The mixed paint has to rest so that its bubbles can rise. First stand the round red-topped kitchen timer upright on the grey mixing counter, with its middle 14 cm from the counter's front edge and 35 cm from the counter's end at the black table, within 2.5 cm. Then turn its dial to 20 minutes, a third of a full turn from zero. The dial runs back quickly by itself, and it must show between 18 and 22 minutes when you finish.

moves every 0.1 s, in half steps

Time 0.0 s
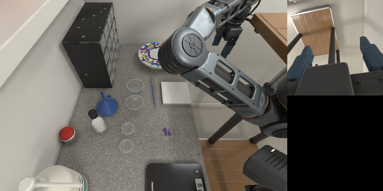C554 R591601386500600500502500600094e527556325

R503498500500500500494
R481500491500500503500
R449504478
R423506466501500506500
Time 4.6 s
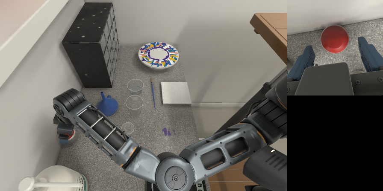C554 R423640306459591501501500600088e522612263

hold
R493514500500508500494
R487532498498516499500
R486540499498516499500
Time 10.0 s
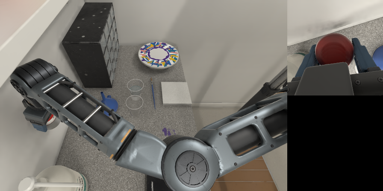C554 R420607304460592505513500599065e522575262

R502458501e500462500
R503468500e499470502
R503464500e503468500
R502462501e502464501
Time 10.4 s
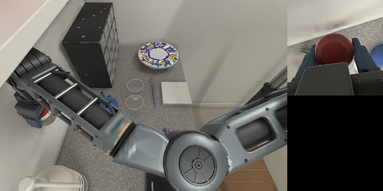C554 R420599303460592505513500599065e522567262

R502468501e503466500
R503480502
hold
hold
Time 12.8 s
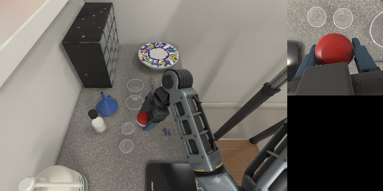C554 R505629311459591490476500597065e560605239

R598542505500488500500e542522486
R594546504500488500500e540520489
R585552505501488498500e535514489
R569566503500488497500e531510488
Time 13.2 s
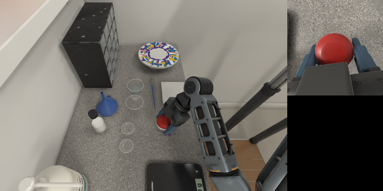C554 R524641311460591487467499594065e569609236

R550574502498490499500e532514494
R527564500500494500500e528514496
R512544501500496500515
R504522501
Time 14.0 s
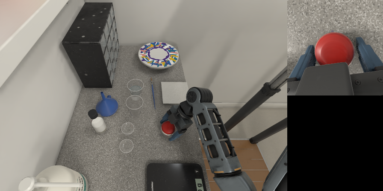C554 R529654311461591484463500593080e575612235

R502496501502500497500
R502490501506500485500
R503484502510500473500e488488496
R504482501514500468500e484484495
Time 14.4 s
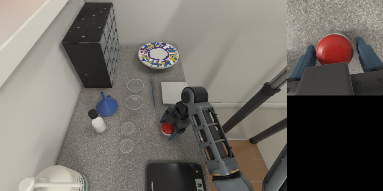C554 R529652311472595489463500593080e574611235

R504482501514500468500e492494501
R506480502513500465500e492500504
R505482504514500468500e483488500
R503488502509500481500e485486497
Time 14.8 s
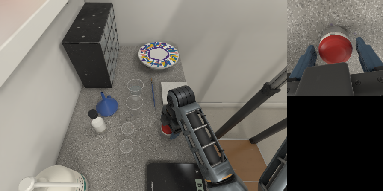C554 R530649312497600499463500593080e572610234

R502492501502500494500
hold
hold
R504496498500500500492e508508503
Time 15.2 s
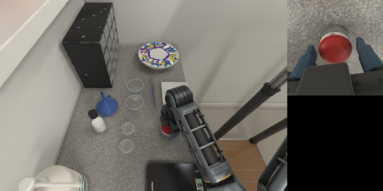C554 R530648312500600500463500593080e571609234

R506494499501500498460e514516505
R504496501e509512504
hold
hold
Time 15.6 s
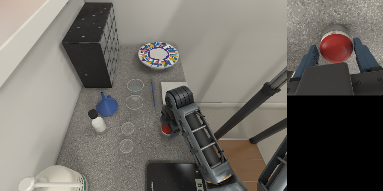C554 R530648311500600500463500593066e572611235

R502496501
hold
hold
R503500500
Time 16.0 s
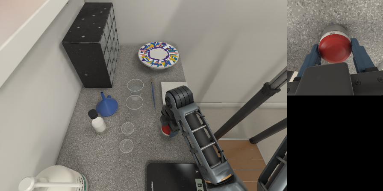C554 R530648311500600500463500593061e572611235

R503504500499504502500
R502506501499524502500
R502506501500548500500e498494496
R502506501500574500500e503502500
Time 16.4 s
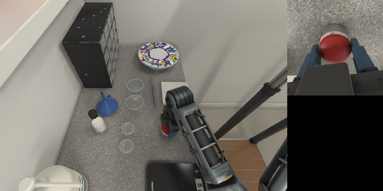C554 R530648311500600500488500599061e572609234

R502506501500590500500e503506502
R502506501500596500500e503504502
R502506501500596500500e503504502
R503506502500598500500e502502501
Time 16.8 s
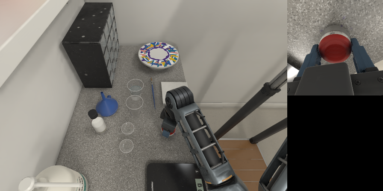C554 R530648311500600500556500583061e572610234

R502506504500598500500e502502501
R502506504500598500500e502502501
R502506504500596500500e503504502
R503506502500594500500e503504502
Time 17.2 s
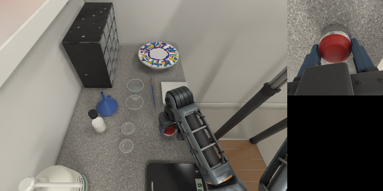C554 R530648311500600500597500523061e572610234

R505506504500586500500e502502501
R505506504500574500500e502502501
R505506504500556500519e498498499
R505506504500530500500
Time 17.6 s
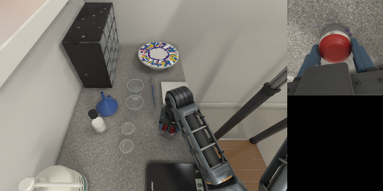C554 R530648311500600500597500475061e572609234

hold
hold
R502498501
hold
hold
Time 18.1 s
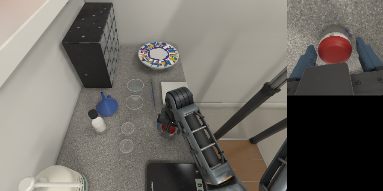C554 R530649311500600501597500474080e572609234

hold
R502460501497500500514e492506511
R499424504e474498516
R488416516
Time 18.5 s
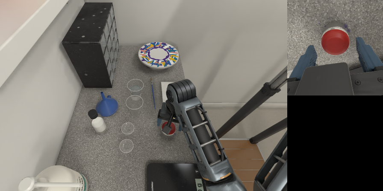C554 R530639312500600500596500474080e569609236

R474420528
R467432538
R466450537e434468529
R478472523e461476516
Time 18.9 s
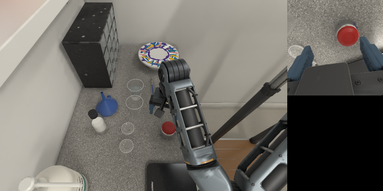C554 R523626319500600499596500474094e554603242

hold
hold
hold
hold
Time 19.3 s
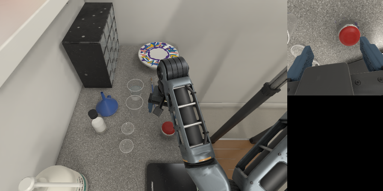C554 R523626319500600499596500474094e553601243

hold
hold
hold
hold
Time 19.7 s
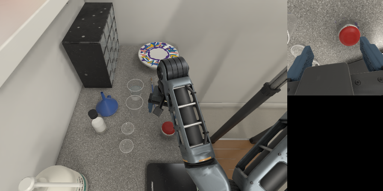C554 R523626319500600499596500474094e553602243

hold
hold
hold
hold
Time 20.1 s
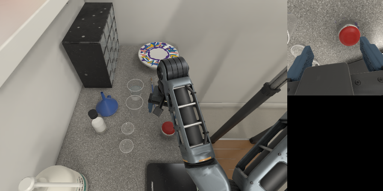C554 R523626319500600499596500474094e553602243

hold
hold
hold
hold
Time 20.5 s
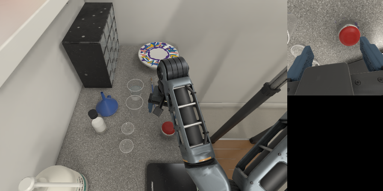C554 R523626319500600499596500474094e553602243

done
